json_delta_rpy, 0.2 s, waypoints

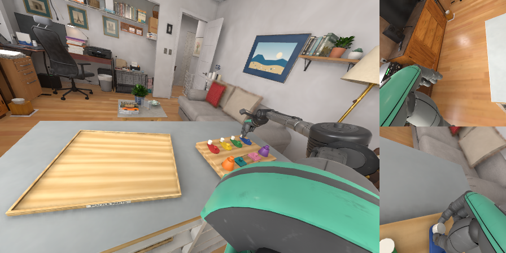R 231 -873 59, 1 -1 -100, 39 -92 1, 8, tips 15 30 124, 16 61 125, 7 45 62, -10 43 56, -22 42 51. L 447 220 386, 0 0 -100, -100 0 0, 96, tips 15 12 123, 21 -106 124, 4 -106 125, -13 -107 122, -28 -104 102. Base. Head -55 20. Camera 178 -76 414, 43 -77 -47, -79 -57 21

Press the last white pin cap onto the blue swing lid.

{"right": {"position": {"x": 0.3, "y": -0.2, "z": -0.9}, "rotation": {"roll": 0.0, "pitch": 0.0, "yaw": 0.1}, "grip": 0.10, "thumb": {"thumb_x": 0.0, "thumb_y": -2.0, "thumb_z": -1.0}, "index": {"index_x": -1.0, "index_y": 2.0, "index_z": -1.0}, "middle": {"middle_x": -0.1, "middle_y": -0.7, "middle_z": 0.8}, "ring": {"ring_x": -0.1, "ring_y": 0.2, "ring_z": -0.1}, "little": {"little_x": 0.9, "little_y": -0.4, "little_z": 0.4}}, "left": {"position": {"x": 0.6, "y": -0.1, "z": -0.4}}, "base": {"forward": -0.1, "left": 0.0, "turn_left": 0.0}}
